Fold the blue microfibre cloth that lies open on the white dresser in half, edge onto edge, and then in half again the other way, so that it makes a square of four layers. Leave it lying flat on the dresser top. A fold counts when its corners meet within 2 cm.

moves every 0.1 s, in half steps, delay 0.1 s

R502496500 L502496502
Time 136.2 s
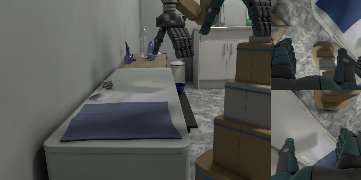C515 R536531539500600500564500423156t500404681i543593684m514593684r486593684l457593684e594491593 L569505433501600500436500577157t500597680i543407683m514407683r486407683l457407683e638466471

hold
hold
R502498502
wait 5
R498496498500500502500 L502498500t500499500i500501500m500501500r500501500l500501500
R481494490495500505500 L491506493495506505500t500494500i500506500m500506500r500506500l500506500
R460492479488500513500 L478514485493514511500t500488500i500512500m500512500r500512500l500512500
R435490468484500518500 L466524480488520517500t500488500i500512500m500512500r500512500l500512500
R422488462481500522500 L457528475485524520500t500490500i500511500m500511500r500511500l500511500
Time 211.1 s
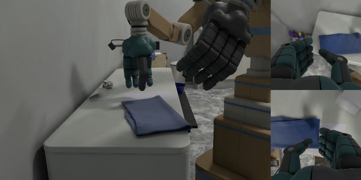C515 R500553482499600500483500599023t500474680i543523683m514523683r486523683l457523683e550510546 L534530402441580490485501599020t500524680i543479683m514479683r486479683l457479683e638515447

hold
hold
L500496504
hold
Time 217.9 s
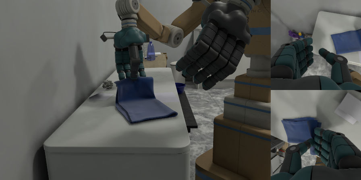C515 R493546485502598479476521595000t500483679i543505683m514506683r486506683l457505683e543513558 L534530403441580490485501599020t500524680i543479683m514479683r486479683l457479683e637514447

R528494415490500503500
R530502417488500503500
R527518423490500501500
R525536430492500501500
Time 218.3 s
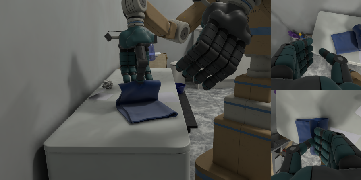C515 R499545466501596473475526593000t500483679i543505683m514505683r486505683l457505683e547507546 L534530402441580490485501599020t500524680i543479683m514479683r486479683l457479683e638514447

R521546444492500501500
R519548460
R511538475
R510526485
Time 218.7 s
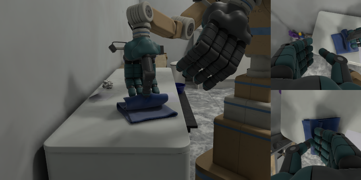C515 R503555452502595470475530592000t500483679i543505683m514505683r486505683l457505683e552504539 L534530402441580490485501599020t500524680i543479683m514479683r486479683l457479683e638514447

R504512497
hold
hold
hold
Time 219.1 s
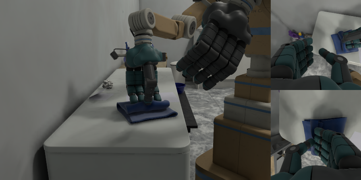C515 R504559449501595469474530592000t500483679i543505683m514505683r486505683l457505683e553503538 L534530402441580490485501599020t500524680i543479683m514479683r486479683l457479683e638514447

hold
hold
hold
hold
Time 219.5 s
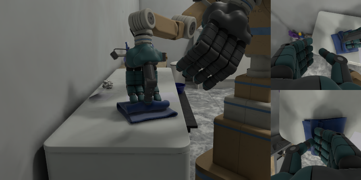C515 R504559449501595469475530592000t500483679i543505683m514505683r486505683l457505683e553503538 L534530402441580490485501599020t500524680i543479683m514479683r486479683l457479683e638514447

R502478514498500500500
R502460520498498500500
R499450522498494502500
R500452520498492502500
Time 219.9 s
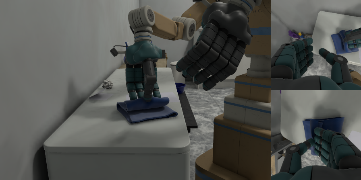C515 R504555451501595468474531592000t500483679i543505683m514505683r486505683l457505683e552505540 L534530402441580490485501599020t500524680i543479683m514479683r486479683l457479683e638514447

R501466512498492500500
R504486500
R507510493500498500500
R507528491
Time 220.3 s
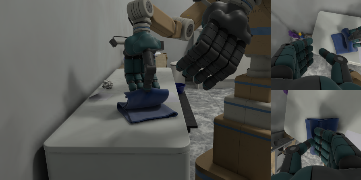C515 R504549453502594467470532590000t500483679i543505683m514505683r486505683l457505683e551505541 L534530402441580490485501599020t500524680i543479683m514479683r486479683l457479683e638514447

R507536493
R507530495
R506522497
R506514499
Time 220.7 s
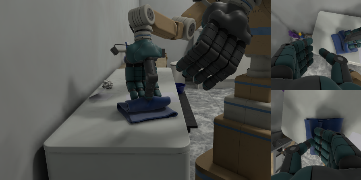C515 R505556450502595468470531590000t500483679i543505683m514505683r486505683l457505683e553505539 L534530402441580490485501599020t500524680i543479683m514479683r486479683l457479683e638514447

hold
hold
hold
hold
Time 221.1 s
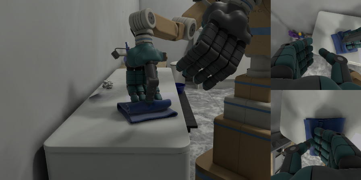C515 R505559449502595467469532590000t500483679i543505683m514505683r486505683l457505683e553505539 L534530402441580490485501599020t500524680i543479683m514479683r486479683l457479683e638514447

hold
R498480514500498500500
R495462524
R492450529500496500500
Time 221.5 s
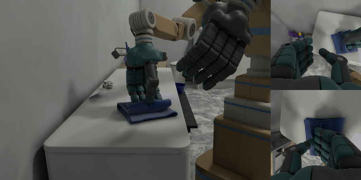C515 R505558450502595468469531590000t500483679i543505683m514505683r486505683l457505683e553505539 L534530402441580490485501599020t500524680i543479683m514479683r486479683l457479683e638514447

R494452530500496500500
R496466518500496500500
R502488502
R505512493
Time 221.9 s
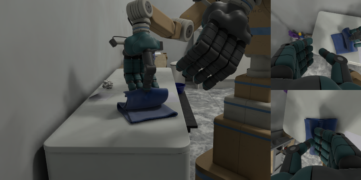C515 R503549455502595467467531589000t500483679i543505683m514505683r486505683l457505683e550505541 L534530402441580490485501599020t500524680i543479683m514479683r486479683l457479683e638514447

R507528489
R509536491
R509532489
R509522493
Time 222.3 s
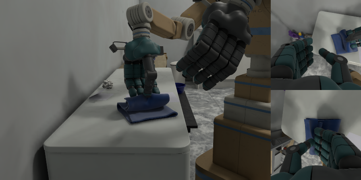C515 R504555452503595468467531589000t500483679i543505683m514505683r486505683l457505683e552505540 L534530402441580490485501599020t500524680i543479683m514479683r486479683l457479683e638514447

R506512497
R504506500
hold
hold
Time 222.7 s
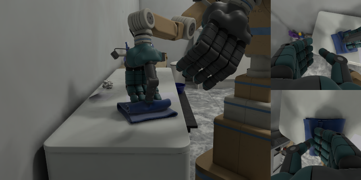C515 R505559450503595468467531589000t500483679i543505683m514505683r486505683l457505683e553504539 L534530402441580490485501599020t500524680i543479683m514479683r486479683l457479683e638514447

hold
hold
R505496505
R506496503t500516493i500497498m500497498r500497498l500497498
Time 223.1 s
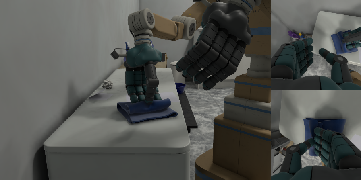C515 R504559450503595468467531589000t500483679i543505683m514505683r486505683l457505683e553504539 L534530402441580490485501599020t500524680i543479683m514479683r486479683l457479683e638514447

R506496499500500502500t500504499i500507500m500507500r500507500l500507500
R505494495t500495501i500513501m500513501r500513501l500513501
R506494487498500502500t500493502i500512501m500513501r500513501l500512501
R504492480492500501500t500491502m500510501r500511501
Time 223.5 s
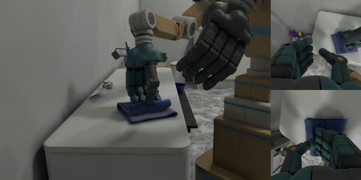C515 R505559448502595468466531589001t500484678i543512683m514512683r486512683l457512683e553503538 L534530402441580490485501599020t500524680i543479683m514479683r486479683l457479683e638514447

R503494474486502500500t500495501m500504500r500504500
R498492468480502502500
R494490465477500503500
R492490467477502505500
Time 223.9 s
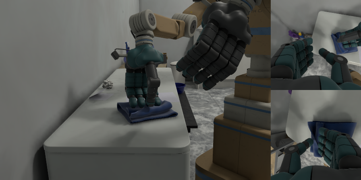C515 R504558441501591460467538586016t500477680i543520684m514520684r486520684l457520684e553501536 L534530402441580490485501599020t500524680i543479683m514479683r486479683l457479683e638514447

R489486471479502508500
R489484474481502510500
R488478482485502510500
R491468493491502509500t500497500i500503500m500503500r500503500l500503500
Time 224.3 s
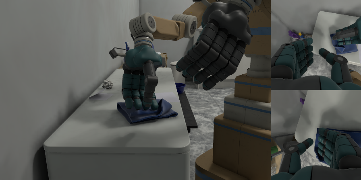C515 R501556433496584447465549580017t500477680i543520684m514520684r486520684l457520684e554502537 L534530402441580490485501599020t500524680i543479683m514479683r486479683l457479683e638514447

R492444513499502506500t500494500i500507500m500507500r500507500l500507500
R492424533505502505500t500497500i500503500m500503500r500503500l500503500
R488420553514502502500t500493500i500506500m500506500r500506500l500506500
R486426567523500497500t500492500i500507500m500507500r500507500l500507500
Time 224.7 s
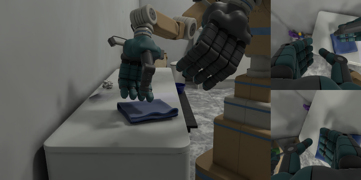C515 R498544436490584446464547580025t500473680i543524684m514524684r486524684l457524684e552504539 L534530402441580490485501599020t500524680i543479683m514479683r486479683l457479683e638514447

R483436573527500495500
R483444573527500495500
R487458561523500497500
R492468547517498496500
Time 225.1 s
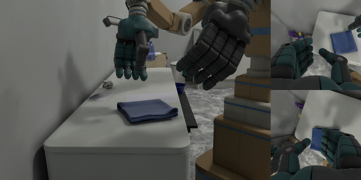C515 R495533449492591460466535587038t500467680i543531684m514531684r486531684l457531684e548498540 L534530402441580490485501599020t500524680i543479683m514479683r486479683l457479683e638514447

R497482528510498497500
R501492512
hold
hold
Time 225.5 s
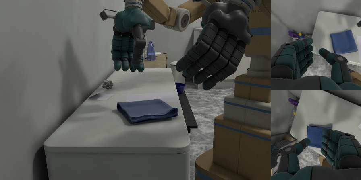C515 R494529455494594467465529589039t500466680i543531684m514531684r486531684l457531684e546494540 L534530402441580490485501599020t500524680i543479683m514479683r486479683l457479683e638514447

L489510521504498497500
L477528542511496491500
L466546562518494486500
L461556572520492482500
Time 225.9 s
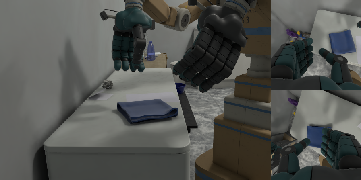C515 R494529455494594468465528589039t500466680i543531684m514531684r486531684l457531684e546494540 L532533406443582493484498599020t500524680i543479683m514479683r486479683l457479683e635514449

L459562572523492481500
L462564568522494483500
L471562555518498486500
L478560546513500490500
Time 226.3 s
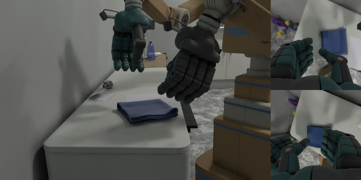C515 R494529455494594468465528589039t500466680i543531684m514531684r486531684l457531684e546494540 L523547421455589504477484596020t500524680i543479683m514479683r486479683l457479683e624511457

L486546531509502493500
L491532521506502497500
L499514510
L503502506502500500500
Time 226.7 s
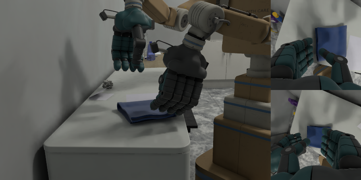C515 R494529455494594468466528589039t500466680i543531684m514531684r486531684l457531684e546494540 L519558428461591512477478595020t500524680i543479683m514479683r486479683l457479683e618506460

L506494503
hold
hold
hold
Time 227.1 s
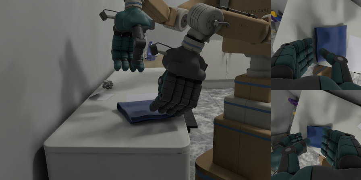C515 R494529455494594468466528589039t500466680i543531684m514531684r486531684l457531684e546494540 L519559428461591513477477594020t500524680i543479683m514479683r486479683l457479683e618506460

hold
L506496501
hold
hold
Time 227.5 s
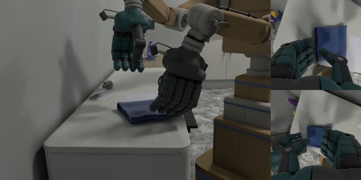C515 R494529455494594468466528589039t500466680i543531684m514531684r486531684l457531684e546494540 L519559428461591513477477595020t500524680i543479683m514479683r486479683l457479683e618506460

hold
L500500516
L499502526
L496500530
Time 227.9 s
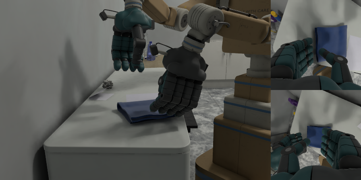C515 R494529455494594468466528589039t500466680i543531684m514531684r486531684l457531684e546494540 L519559428461591513477477594020t500524680i543479683m514479683r486479683l457479683e618506460

L497494526500500502500
L497488522
L497484522
L496476520
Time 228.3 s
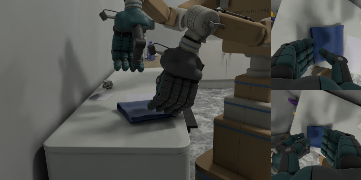C515 R494529455494594468466528589039t500466680i543531684m514531684r486531684l457531684e546494540 L517559433461591513477477594020t500524680i543479683m514479683r486479683l457479683e618509463

L494472515
L497472512
L501480512
L503496510
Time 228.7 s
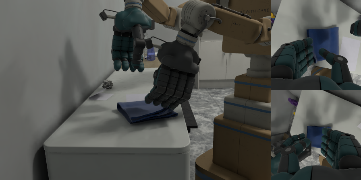C515 R494529455494594468466528589039t500466680i543531684m514531684r486531684l457531684e546494540 L515555436461591513477477594020t500524680i543479683m514479683r486479683l457479683e616508464

L507512507
L511520505
L512520503
L510516501
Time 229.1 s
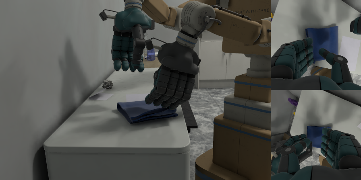C515 R494530455494594468466528589039t500466680i543531684m514531684r486531684l457531684e546494540 L516557438461591513477477595020t500524680i543479683m514479683r486479683l457479683e617510465

L506508499
L507500493
L510494485
L513484473
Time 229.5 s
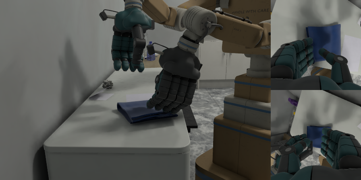C515 R494529455494594468466528589039t500466680i543531684m514531684r486531684l457531684e546494540 L517560437461591513477477595020t500524680i543479683m514479683r486479683l457479683e618511465

L514472465
L518454464494498503500
L523440462489498507500
L530432455485498510500
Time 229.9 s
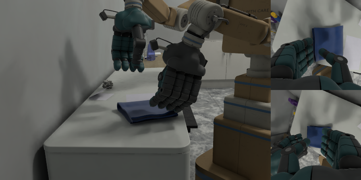C515 R494529455494594468466528589039t500466680i543531684m514531684r486531684l457531684e546494540 L519555430460591511477478595020t500524680i543479683m514479683r486479683l457479683e619509461

L533430448482500512500
L537436440480504514500
L540442436480506518500
L542450437480508516500
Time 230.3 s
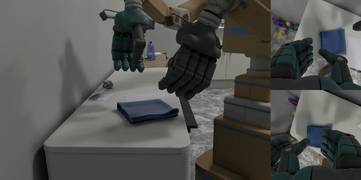C515 R494529455494594468466528589039t500466680i543531684m514531684r486531684l457531684e546494540 L525541418452588500479488597020t500524680i543479683m514479683r486479683l457479683e626513455

L537454440482508514500
L528462451484506512500
L522474466489504509500
L512484485
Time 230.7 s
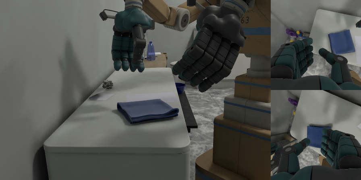C515 R494529455494594468465528589039t500466680i543531684m514531684r486531684l457531684e546494540 L533532405442581491484500599020t500524680i543479683m514479683r486479683l457479683e636515448

L504490497
hold
hold
hold
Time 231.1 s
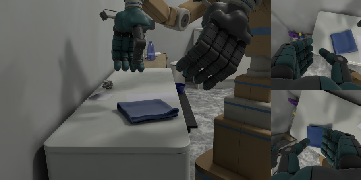C515 R494529455494594468466528589039t500466680i543531684m514531684r486531684l457531684e546494540 L534530402441580490485501599020t500524680i543479683m514479683r486479683l457479683e638515447

hold
hold
L499496506
hold
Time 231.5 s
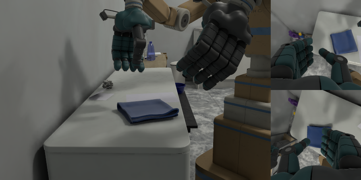C515 R494529455494594468465528589039t500466680i543531684m514531684r486531684l457531684e546494540 L534530402441580490485502599020t500524680i543479683m514479683r486479683l457479683e638515447

hold
hold
hold
hold
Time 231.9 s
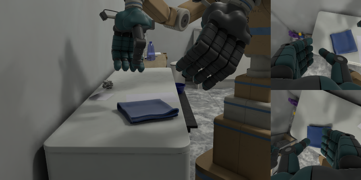C515 R494529455494594468465528589039t500466680i543531684m514531684r486531684l457531684e546494540 L534530403441580490485502599020t500524680i543479683m514479683r486479683l457479683e638515447

hold
hold
hold
hold
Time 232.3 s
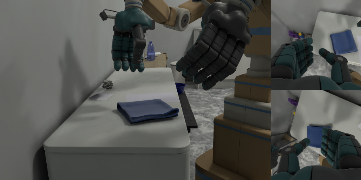C515 R494529455494594468466528589039t500466680i543531684m514531684r486531684l457531684e546494540 L534530403441580490485501599020t500524680i543479683m514479683r486479683l457479683e638515447

hold
hold
hold
hold
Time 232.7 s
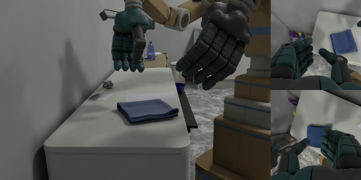C515 R494529455494594468466528589039t500466680i543531684m514531684r486531684l457531684e546494540 L534530403441580490485501599020t500524680i543479683m514479683r486479683l457479683e638515447

hold
hold
hold
hold
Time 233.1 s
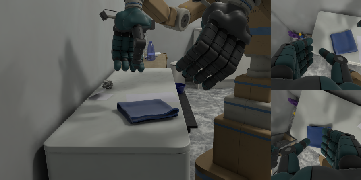C515 R494529455494594468466528589039t500466680i543531684m514531684r486531684l457531684e546494540 L534530403441580490485501599020t500524680i543479683m514479683r486479683l457479683e638515447

done
